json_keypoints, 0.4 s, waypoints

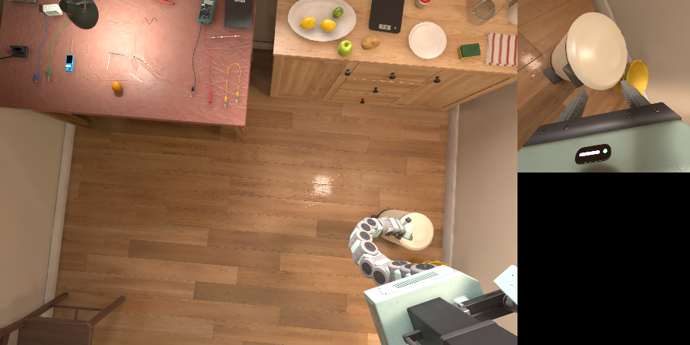R 411 -33 471, 43 -45 -78, 53 -57 63, 74. Base. Camera -358 527 2251, 1 5 -100, 95 -31 0
{"arm": {"points": [358.4, 20.8, 565.0, 385.4, -6.6, 441.9, 435.7, -60.2, 501.1]}, "base": [0.0, 0.0, 0.000]}

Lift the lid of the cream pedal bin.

{"arm": {"points": [314.6, 64.2, 510.4, 364.6, 31.9, 395.9, 416.8, -1.6, 467.1]}, "base": [0.1, 0.2, 0.000]}
